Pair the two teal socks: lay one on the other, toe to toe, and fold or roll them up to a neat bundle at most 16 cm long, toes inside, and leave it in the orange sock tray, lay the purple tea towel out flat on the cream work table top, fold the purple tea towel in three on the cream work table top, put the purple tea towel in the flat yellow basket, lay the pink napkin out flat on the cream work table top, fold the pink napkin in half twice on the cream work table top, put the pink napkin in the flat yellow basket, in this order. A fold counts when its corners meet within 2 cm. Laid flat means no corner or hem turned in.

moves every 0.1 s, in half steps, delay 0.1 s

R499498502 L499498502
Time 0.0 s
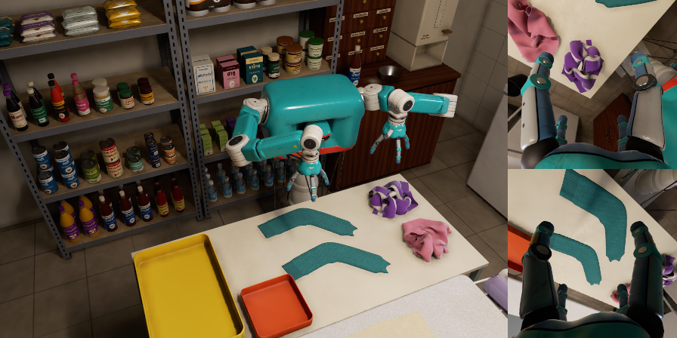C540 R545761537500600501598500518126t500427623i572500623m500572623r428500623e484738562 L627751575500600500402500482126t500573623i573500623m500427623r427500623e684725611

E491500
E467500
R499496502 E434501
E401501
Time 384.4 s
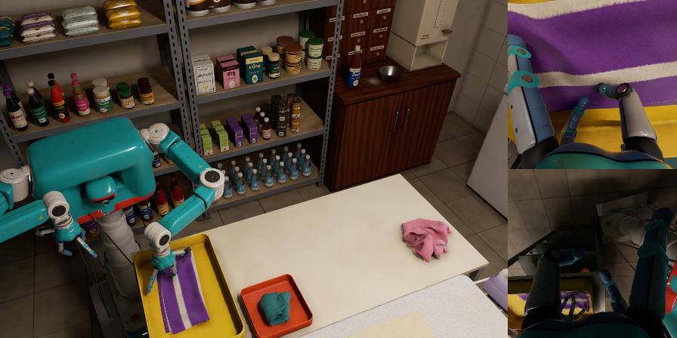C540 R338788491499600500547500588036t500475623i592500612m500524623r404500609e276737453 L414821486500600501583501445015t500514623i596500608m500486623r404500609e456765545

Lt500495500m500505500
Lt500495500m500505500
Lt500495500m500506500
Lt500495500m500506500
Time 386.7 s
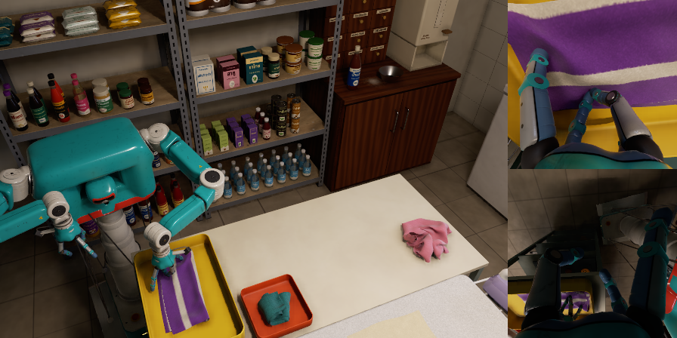C540 R338788491499600500547500588036t500475623i592500612m500524623r404500609e276737453 L414821486500600501583501445000t500504624i578500621m500496626r423500622e456765545

Li499500500r501500500
Li499500501
Lr501500500
hold
Li499500500
Li501500499
Li501500499
Li499500500
Li499500500
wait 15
L500490500500496500500
L501482498500490500500
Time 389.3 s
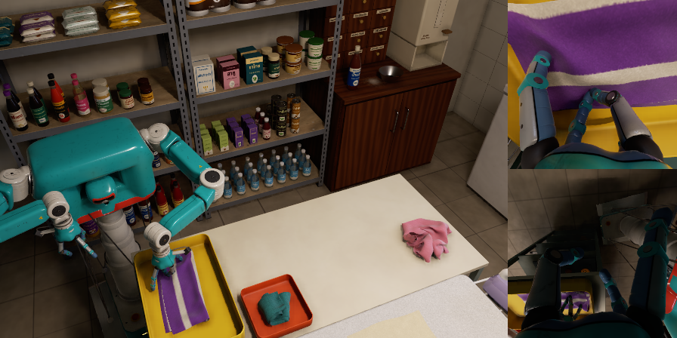C540 R338788491499600500547500588036t500475623i592500612m500524623r404500609e276737453 L414820486500600501584501446000t500504624i575500622m500496626r425500622e456765545

L499476497500488500500
L499478497500490500500
L498486499500494500500
Lt500496498i503500499m500506495r496500498
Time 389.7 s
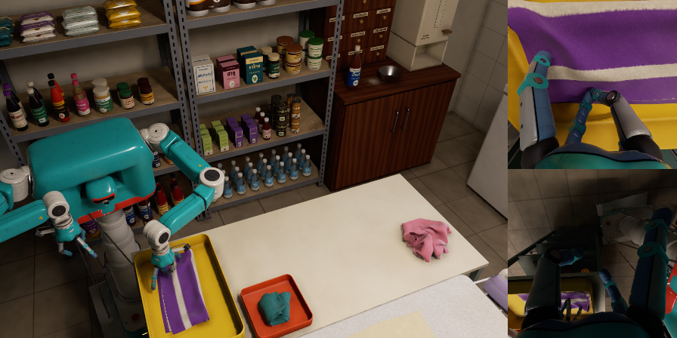C540 R338788491499600500547500588036t500475623i592500612m500524623r404500609e276737453 L415817485500600501588501452000t500504624i575500622m500496626r425500622e456763545

L499496502i509500496m500506494r490500495
Li512500494r488500493
Lt500494497i510500494m500508494r490500494
Li506500496r494500496
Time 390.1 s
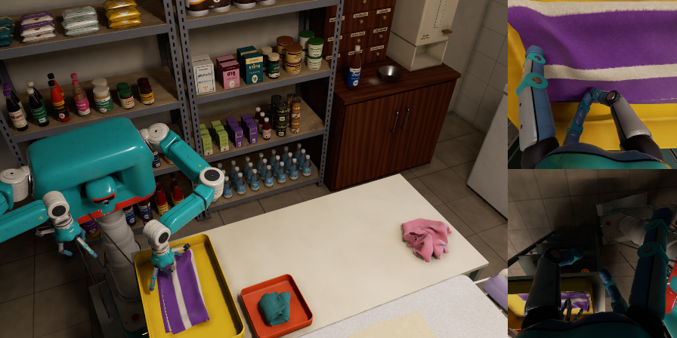C540 R338788491499600500547500588036t500475623i592500612m500524623r404500609e276737453 L414817485500600501588501452000t500504624i585500617m500495625r416500617e456763545

hold
L500494500499492502500t500501499i503500497m500503497r497500498
L501492498499484502500t500511500i506500496m500493498r495500496
L500490496499478502500t500519501i507500494m500485499r494500496
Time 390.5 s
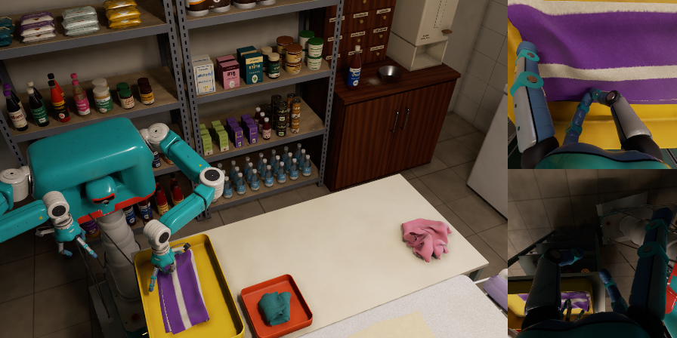C540 R338788491499600500547500588036t500475623i592500612m500524623r404500609e276737453 L415817485499600500590501456000t500505623i589500614m500494624r411500614e456763545

L498488495498472504500t500515500i506500495m500485500r495500496
L498490495498468504500r496500497
L498492495500466504500
L496494494500466504500t500501500
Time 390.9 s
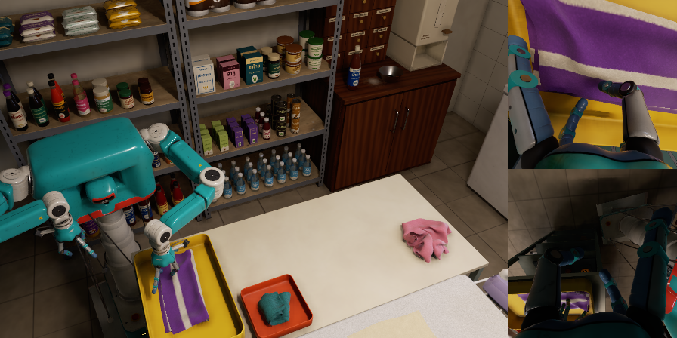C540 R338788491499600500547500588036t500475623i592500612m500524623r404500609e276737453 L414815483496600499598504479028t500521623i596500609m500479623r405500610e456764545

L495496496500468504500
L497496496500468504500
L495496496500468504500
L493498497499468506500
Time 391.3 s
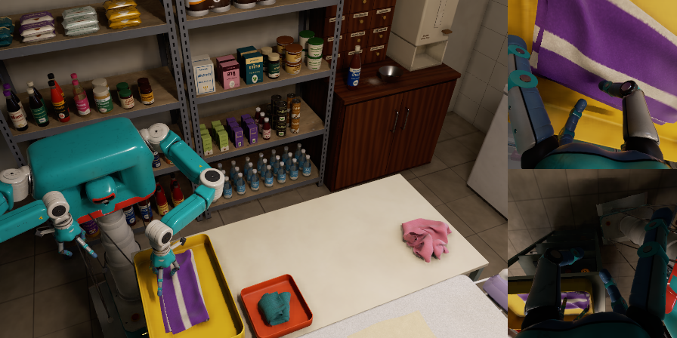C540 R338788491499600500547500588036t500475623i592500612m500524623r404500609e276737453 L414815482493600498600507500029t500522623i596500608m500479623r404500609e455764545

L493502497499470506500
L495506497500472504500
L494506499500474504500
L496504500500480504500
